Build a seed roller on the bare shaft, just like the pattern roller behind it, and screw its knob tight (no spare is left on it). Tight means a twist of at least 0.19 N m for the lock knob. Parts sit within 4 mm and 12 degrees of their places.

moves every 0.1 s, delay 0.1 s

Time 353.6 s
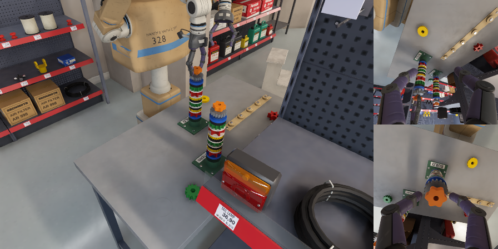C540 R510611473501600500545499590053t500464646i500535647e452529475 L542609536495588452599500489074t500546646i500455647e575545615

R498498500500443500500e500496507
R498499500500443499500e501500501
R498499500500443499500e501501499
R498499500499444499500e502502499
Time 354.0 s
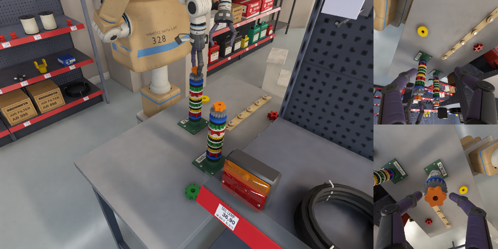C540 R510611473500600501475499597053t500464646i500535647e451527478 L542609536495588452599500489074t500546646i500455647e575545615

R498499500499443500500e503502499
R498499500500443500500
R498498501500444500500e502501501
R498499501500444500500e502503499
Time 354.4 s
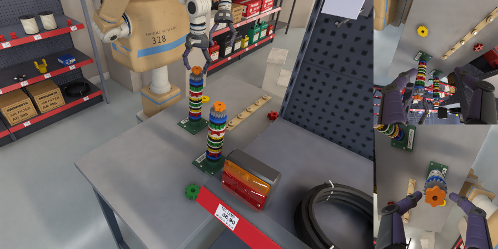C540 R510611473500600501408500540053t500464646i500535647e451527478 L542609536495588452599500489074t500546646i500455647e575545615

R498499500500444500500e502503498
R499499500500444500500
R499499500500443499500e501500500
R498499500500443499500e501502498
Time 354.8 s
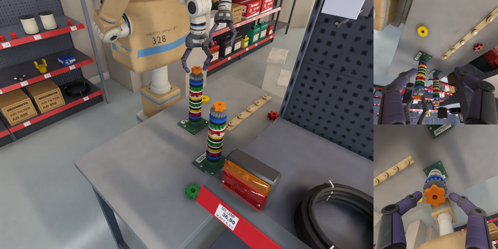C540 R510611473499600500407499463053t500464646i500535647e451527478 L542609536495588452599500489074t500546646i500455647e575545615

R498499500500443500500e502503497
R498499500500449500500
R498499500500456500500e501500502
R498499500500471499500
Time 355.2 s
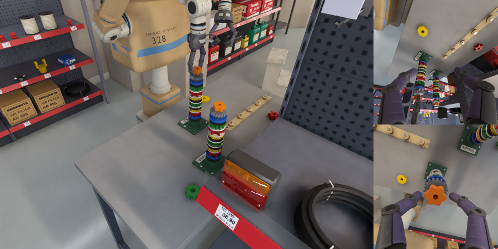C540 R510611473499600500460500408053t500464646i500535647e451527478 L542609536495588452599500489074t500546646i500455647e575545615

R498498500500487499500
hold
hold
Rt500501500i500499500
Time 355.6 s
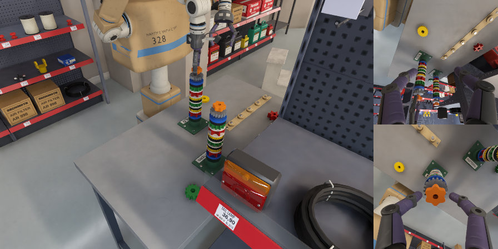C540 R510610473500600500486500401053t500464646i500535647e450526478 L542609536495588452599500489074t500546646i500455647e575545615

Rt500512500i500488500
R499499501
Rt500512500i500488500
Rt500501499i500498499
R498500500500507500500t500504498i500492497
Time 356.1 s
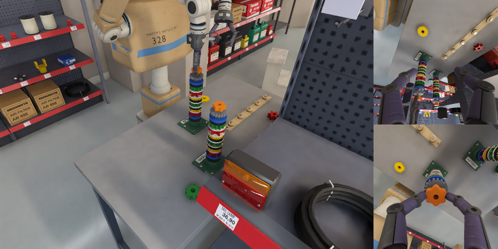C540 R510610473500600500485500401034t500475646i500526647e451526478 L542609536495588452599500489074t500546646i500455647e575545615

R498500500500518500500t500509496i500484494
R498500500500533500500t500512496i500481493
R498499500500546500500i500482494
R498499500500553500500t500513496i500482494
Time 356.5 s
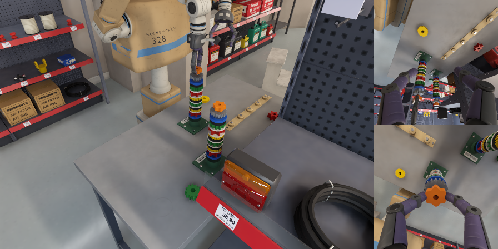C540 R510611473500600500462500407032t500475645i500524646e451527477 L542609536495588452599500489074t500546646i500455647e575545615

R498500500500556500500
R498500500500556500500
R498500500500556500500
R498500500500555500500
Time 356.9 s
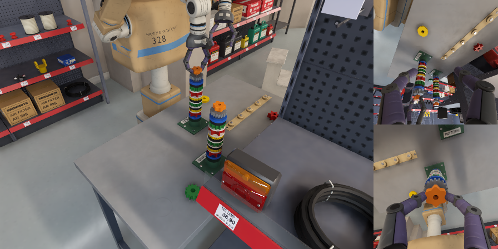C540 R510611473500600500408500461031t500476645i500524646e452531473 L542609536495588452599500489074t500546646i500455647e575545615

R498500500500557500500
R498500500501557500500
R498500501501557500500
R498500500500556500500
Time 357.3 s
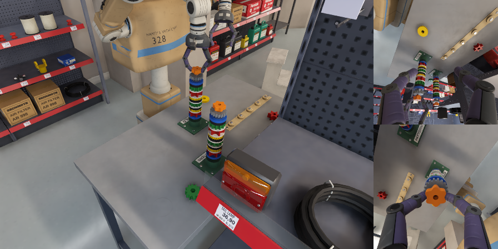C540 R510611473500600501407500537031t500476645i500524646e454535470 L542609536495588452599500489074t500546646i500455647e575545615

R498500500500556501500
R498500501501556500500
R498500501500556500500
R497499500500557500500
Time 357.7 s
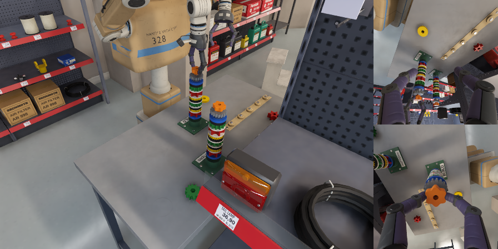C540 R510611473501600501462500592031t500476645i500524646e456538467 L542609536495588452599500489074t500546646i500455647e575545615

R498499500500556500500
R498500501501556500500
R498500501501555500500
R498499500501557500500
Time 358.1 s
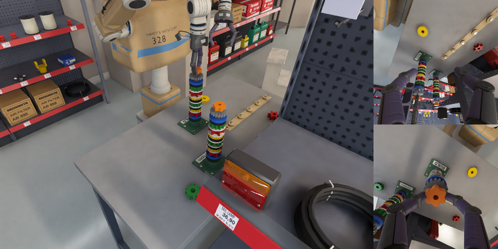C540 R510611473501600500530500595031t500476645i500524646e456539467 L542609536495588452599500489074t500546646i500455647e575545615

R498500500500557500500
R498500501500556500500
R498499501500555500500
R498499500500556500500
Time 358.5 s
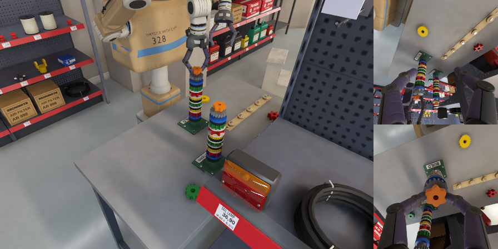C540 R510611473501600500594500535031t500476645i500524646e456539467 L542609536495588452599500489074t500546646i500455647e575545615

R498500500500557499500
R498500500500551499500
R498500500500543500500
R498500500500529500500
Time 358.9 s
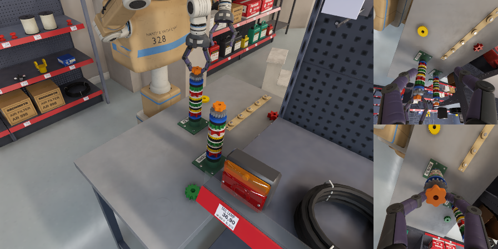C540 R510611472501600499592499461031t500476645i500524646e456539467 L542609536495588452599500489074t500546646i500455647e575545615

R498500501500513500500
hold
hold
R498499500500500500500t500509498i500487497
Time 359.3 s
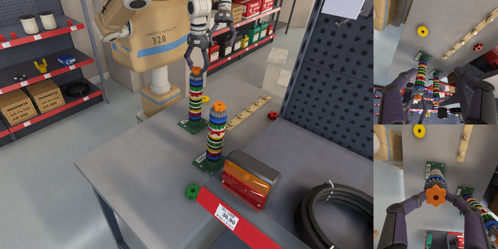C540 R510611473500600499578500438031t500476645i500524646e456539467 L542609536495588452599500489074t500546646i500455647e575545615

Rt500503499i500496499
Rt500499500i500501500
Rt500496500i500503500
Rt500494500i500505500
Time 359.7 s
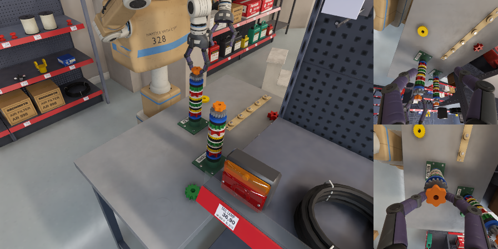C540 R510611472500600499578500437034t500475645i500526646e456539468 L542609536495588452599500489074t500546646i500455647e575545615

Rt500490500i500509500
Rt500493500
Ri500505500
R498499500500498500500t500499501
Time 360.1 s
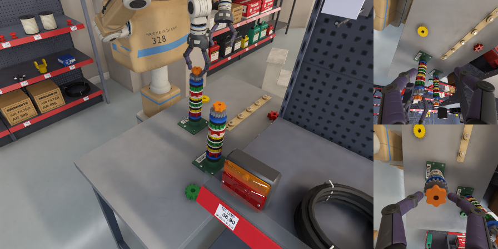C540 R510611473500600499578500438050t500466645i500533646e456539468 L542609536495588452599500489074t500546646i500455647e575545615

R498498500500491499500e498496502
R499498501500481499500e496490506
R498498501500464499500
R498498501500450500500e496490509
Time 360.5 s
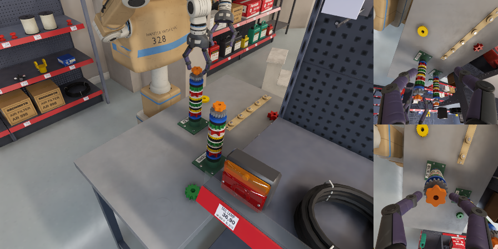C540 R510611472500600499585499448053t500465646i500535646e455537468 L542609536495588452599500489074t500546646i500455647e575545615

R498498500500443500500
R498499500500443500500
R498499499500443500500
R498499499500443500500e497492509
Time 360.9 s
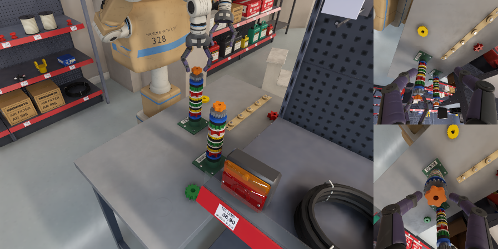C540 R510611473501600500598499521053t500465646i500535646e454533472 L542609536495588452599500489074t500546646i500455647e575545615

R498499500500442500500
R498499501500443500500
R498498501500443500500
R498498500500442499500
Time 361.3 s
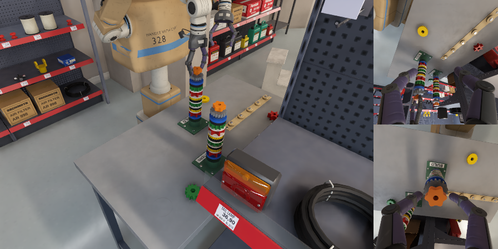C540 R510611473500600500553500585053t500465646i500535646e452530475 L542609536495588452599500489074t500546646i500455647e575545615

R498499500500442499500
R498499500500442500500e500497504
R498499500500442500500e502500501
R498499500500443500500e502502499
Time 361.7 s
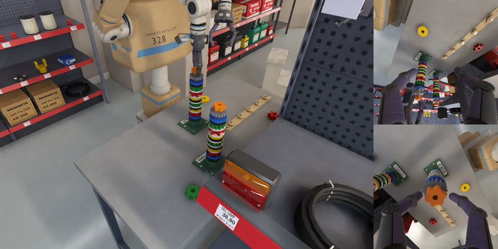C540 R510611473500600501473499596053t500465646i500535646e451527478 L542609536495588452599500489074t500546646i500455647e575545615

R498499500500444499500
R498499500499443499500e501501501
R498499500499442499500e502502499
R498499500500442500500e503503498
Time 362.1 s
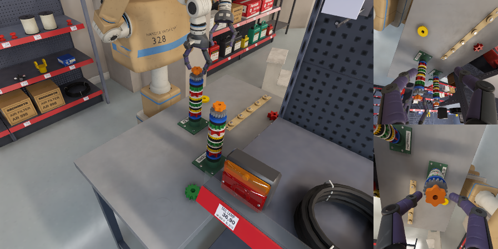C540 R510611473500600501417499556053t500465646i500535646e451527478 L542609536495588452599500489074t500546646i500455647e575545615

R499499500500441500500e503501500
R498499500500442500500e502501501
R498499500500443500500e502501501
R498499501500444500500e502501500
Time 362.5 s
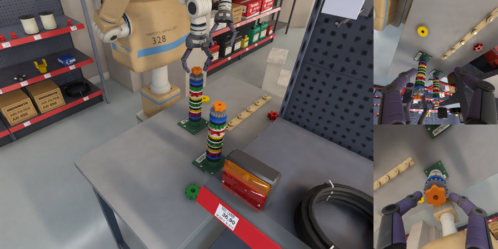C540 R510611473499600500406500467053t500465646i500535646e451527478 L542609536495588452599500489074t500546646i500455647e575545615

R498499500500442499500e502501500
R498499500500444499500e501501500
R498498500500453499500
R498498500500463500500e502501500
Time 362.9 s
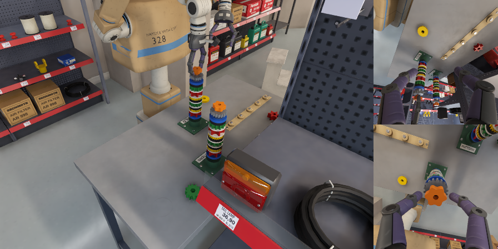C540 R510611473500600500458500409053t500465646i500535646e451527478 L542609536495588452599500489074t500546646i500455647e575545615

R498499500499479500500
hold
hold
Rt500501500i500499501
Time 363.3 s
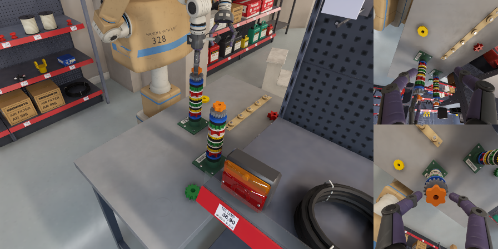C540 R510611473500600499492499400053t500465646i500535646e451527478 L542609536495588452599500489074t500546646i500455647e575545615

Rt500512500i500489501
Rt500512500i500488500
Rt500513500i500488500
Rt500502499i500497499
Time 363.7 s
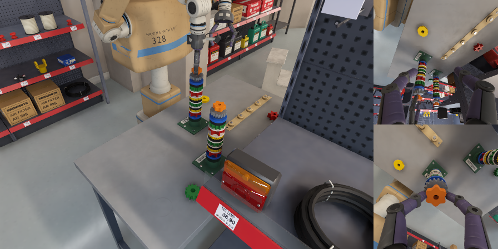C540 R510611473500600499491499400035t500475646i500526647e451527478 L542609536495588452599500489074t500546646i500455647e575545615

Rt500505498i500492498
Rt500509496i500485495
Rt500513495i500481493
hold
Rt500514496i500480494
Ri500481494
R498498500501505500500
R498498500501512500500
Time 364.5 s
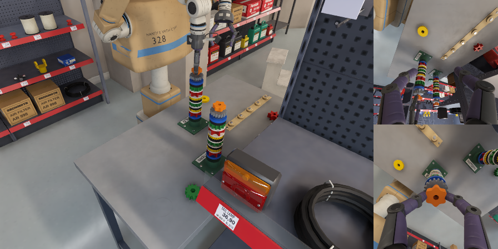C540 R510611473500600499491499400031t500476646i500524646e451527478 L542609536495588452599500489074t500546646i500455647e575545615

R498499500500526500500
R498499500500541500500
R498499501500551500500
R498498500500553500500
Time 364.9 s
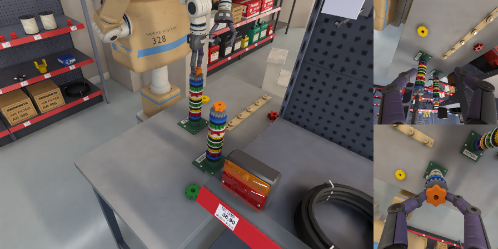C540 R510611473500600500457500410031t500476646i500525646e452528476 L542609536495588452599500489074t500546646i500455647e575545615

R498499500500554500500
R498499500500554500500
R498499500500554500500
R498499500500554500500e504505498
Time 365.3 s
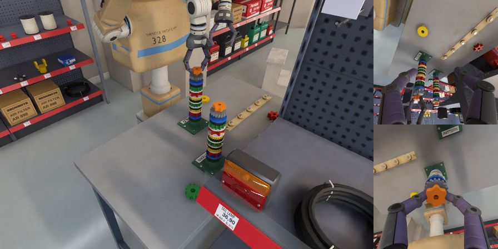C540 R510611473500600500407500464031t500476646i500525646e453532472 L542609536495588452599500489074t500546646i500455647e575545615

R498499501500555500500e502501501
R498499501500554500500
R497499500500553500500e502501501
R498499500501555500500
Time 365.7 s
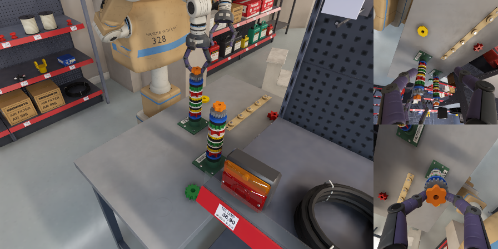C540 R510611473500600500408500539031t500476646i500525646e454533471 L542609536495588452599500489074t500546646i500455647e575545615

R498498500500554500500e502500502
R498499500500553500500e501498503
R498499501500554500500
R498498501501555500500e501501500
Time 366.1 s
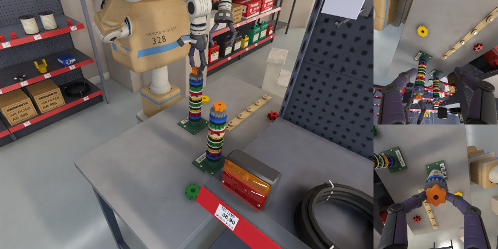C540 R510611473500600500460500592031t500476646i500525646e454533472 L542609536495588452599500489074t500546646i500455647e575545615

R498499500501555500500e501500501
R497499500500555500500
R497499501500554500500e501501501
R498499500500554500500
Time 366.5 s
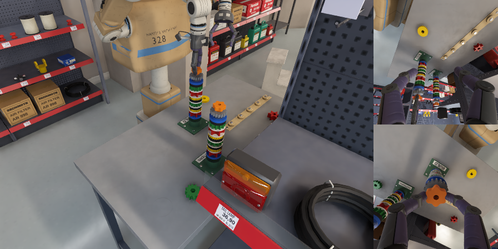C540 R510611473501600500536499593031t500476646i500525646e454533471 L542609536495588452599500489074t500546646i500455647e575545615

R498499500500555500500e502500502
R498499500500555500500e501500501
R498499500500554500500e501499501
R498499500500554499500e501500500
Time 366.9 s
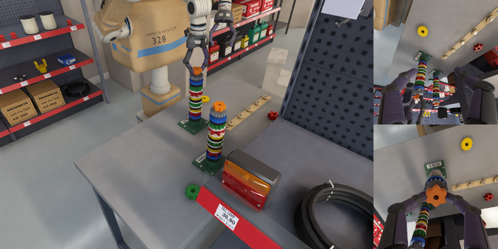C540 R510611473501600500591500542031t500476646i500525646e454533472 L542609536495588452599500489074t500546646i500455647e575545615

R498499500500555499500
R498499501501554500500e502502500
R498499501501546500500
R499498500500532500500
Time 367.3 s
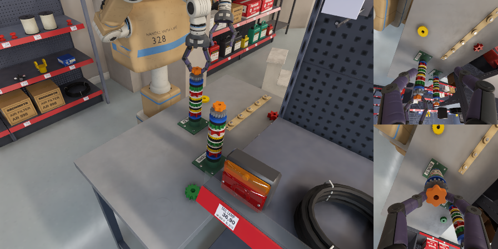C540 R510611473500600500594500467031t500476646i500525646e454533471 L542609536495588452599500489074t500546646i500455647e575545615

R498498500500518500500
R498499500500508500500
hold
hold
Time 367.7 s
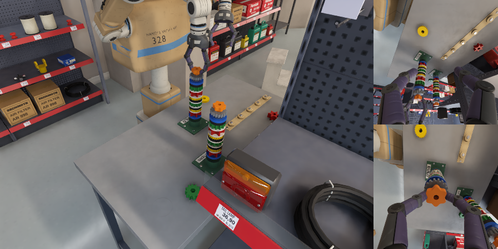C540 R510611473500600500579500439031t500476646i500525646e454534470 L542609536495588452599500489074t500546646i500455647e575545615

Rt500510497i500486496
Rt500503499i500496499
Rt500499500i500501500
Rt500497500i500503500
Rt500494500i500505500
Rt500488500i500511500
Rt500491500i500508500
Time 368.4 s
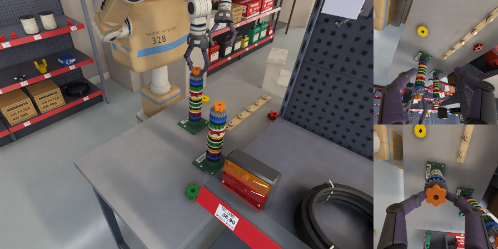C540 R510611473500600500579500439038t500473646i500528647e454534470 L542609536495588452599500489074t500546646i500455647e575545615

Rt500495500i500505500
Ri500501500
hold
R498499501500498499500
R498498501500491499500
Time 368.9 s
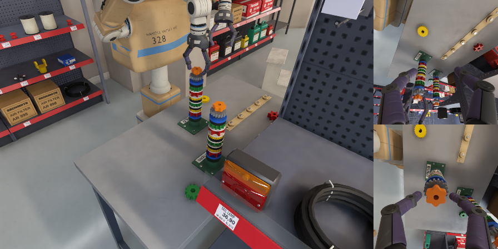C540 R510611473500600500579500439054t500464646i500535647e454534470 L542609536495588452599500489074t500546646i500455647e575545615

R498498500500481500500
R498498500500465500500
R498498500500451500500e498492510
R498499500500445500500
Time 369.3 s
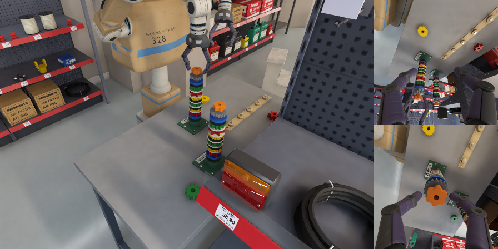C540 R510611473500600500593499463054t500464646i500535647e454533471 L542609536495588452599500489074t500546646i500455647e575545615

R498499500499444500500
R498499500500443499500
R498499500500444499500e498492509
R498499500500443500500
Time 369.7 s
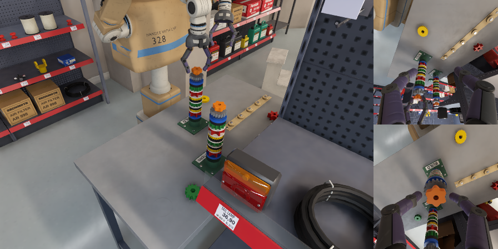C540 R510611473501600500592499540054t500464646i500535647e452530475 L542609536495588452599500489074t500546646i500455647e575545615

R498499500500442500500
R498499500500442500500e501500502
R498499500500443500500e502502499
R498499500500443499500
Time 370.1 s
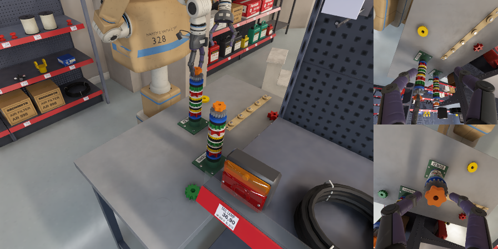C540 R510611473500600500534499594054t500464646i500535647e451527478 L542609536495588452599500489074t500546646i500455647e575545615

R498499500500444500500e501500501
R498498501499442500500e502501500
R498498501499444500500
R498499500500443500500e501501500
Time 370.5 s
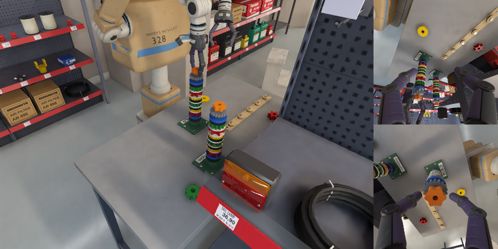C540 R510611473500600501455499590054t500464646i500535647e451527478 L542609536495588452599500489074t500546646i500455647e575545615

R498499500500442500500e502503498
R498499500500444499500
R498499500500443499500e501501501
R498498500500443500500e503502500
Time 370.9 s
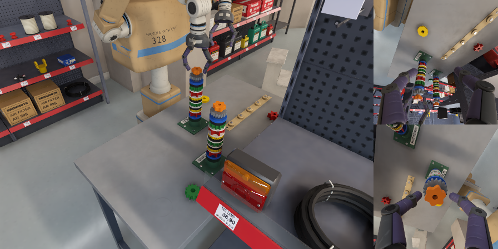C540 R510611473500600501404500529054t500464646i500535647e451527478 L542609536495588452599500489074t500546646i500455647e575545615

R499499500500444500500e504503499
R499499500500443500500e503501500
R498499500500443500500e502501500
R498499500500442499500e501501500
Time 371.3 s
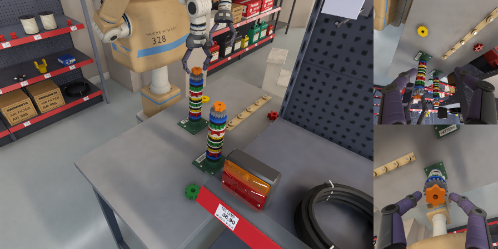C540 R510611473499600500413500451054t500464646i500535647e451527478 L542609536495588452599500489074t500546646i500455647e575545615

R498499500500446499500e501502499
R498499500500453500500
R498499500500463500500
R498499500500479500500
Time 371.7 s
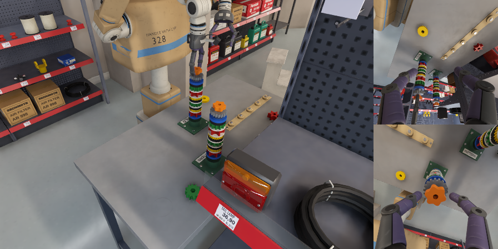C540 R510611473500600500470500405054t500464646i500535647e451527478 L542609536495588452599500489074t500546646i500455647e575545615

hold
hold
Rt500501500i500499500
Rt500512500i500488500
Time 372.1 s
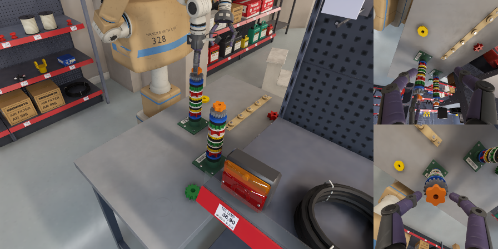C540 R510611473499600500488500401054t500464646i500535647e451526479 L542609536495588452599500489074t500546646i500455647e575545615

R499499501
Rt500512500i500488500
Rt500502500i500498500
Rt500504499i500493498
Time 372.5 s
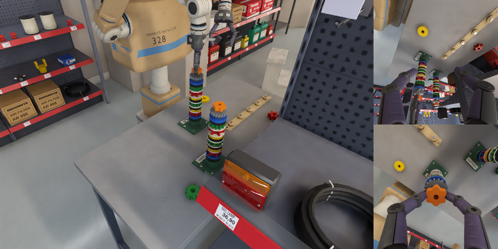C540 R510611473499600500488500401032t500476646i500525646e451526479 L542609536495588452599500489074t500546646i500455647e575545615

Rt500509497i500485495
Rt500513495i500480493
hold
Rt500514495i500480493
hold
R498498500500504499500t500513496
R498498500500512499500
R498498500500526500500
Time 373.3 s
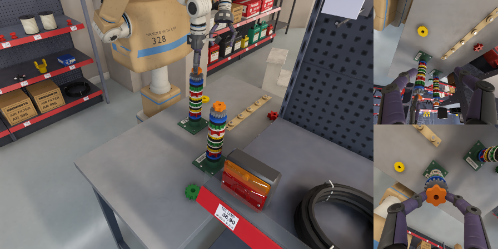C540 R510611473500600500484500401031t500476646i500525646e451526479 L542609536495588452599500489074t500546646i500455647e575545615

R498498500500541500500
R498498500500551500500
R498499500500553500500
R498498500500553500500
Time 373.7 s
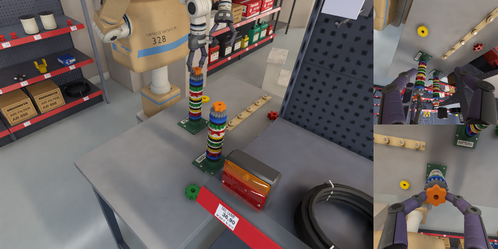C540 R510611473500600500432500427031t500476646i500524646e451528476 L542609536495588452599500489074t500546646i500455647e575545615

R498498500500554500500
R498499500500555500500
R498499501500554500500
R498499501500553500500e505505497
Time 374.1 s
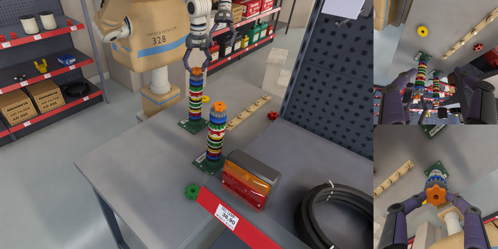C540 R510611473500600500400500494031t500476646i500524646e453532472 L542609536495588452599500489074t500546646i500455647e575545615

R498498500500554500500e503501501
R498498500500554500500e502501501
R497499501501554500500e502501501
R497499501501554500500e502501501
